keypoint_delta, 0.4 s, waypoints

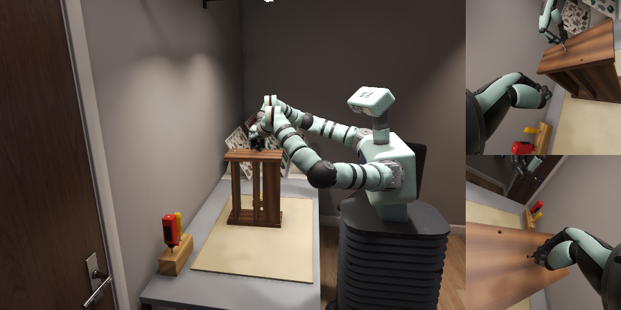R 93 431 1496, 0 100 0, -84 0 -54, 0, tips 12 35 104, 20 41 105, 6 42 105. L 83 414 1292, -4 100 4, 62 6 -79, 0, tips 29 -54 86, 17 -35 53, 5 -33 53. Base. Camera 821, -1 31 95, 100 4 0

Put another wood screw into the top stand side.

R500508496t501501500i500499500m500499500 L500500500t500500500i501500501m500500500 B500500500
